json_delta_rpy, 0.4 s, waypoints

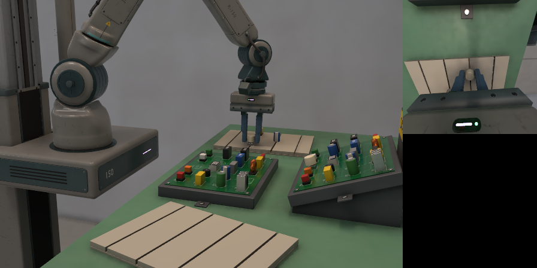R 446 202 32, -1 0 -100, -100 -6 1, 24. Camera 699 -937 327, -32 92 -24, 94 33 1

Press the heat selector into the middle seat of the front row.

{"arm": {"position": {"x": 0.2, "y": 0.4, "z": 8.2}, "rotation": {"roll": 0.0, "pitch": 0.0, "yaw": -0.1}, "grip": 0.00}}
